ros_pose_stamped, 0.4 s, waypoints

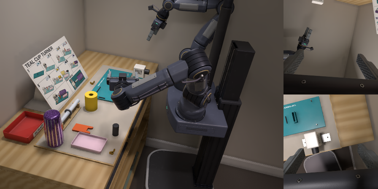R 306 -281 302, 33 -10 -94, -31 -95 0, 110. L 422 226 289, 10 -99 -7, 99 11 -4, 110. Base. Camera 313 1292 892, 1 -84 -55, -99 -7 9
right_pose: {position: {x: 0.3063, y: -0.2810, z: 0.3016}, orientation: {x: 0.972, y: -0.155, z: 0.173, w: 0.026}}
right_gripper: {position: 0.1100}
left_pose: {position: {x: 0.4219, y: 0.2261, z: 0.2892}, orientation: {x: 0.479, y: 0.552, z: -0.466, w: 0.498}}
left_gripper: {position: 0.1100}
base: {forward: 0.0000, left: 0.0000, turn_left: 0.000}

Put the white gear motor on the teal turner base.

right_pose: {position: {x: 0.3541, y: -0.2192, z: 0.1815}, orientation: {x: 0.995, y: -0.091, z: -0.026, w: 0.001}}
right_gripper: {position: 0.0840}
left_pose: {position: {x: 0.4220, y: 0.2261, z: 0.2892}, orientation: {x: 0.479, y: 0.552, z: -0.466, w: 0.498}}
base: {forward: 0.0000, left: 0.0000, turn_left: 0.001}
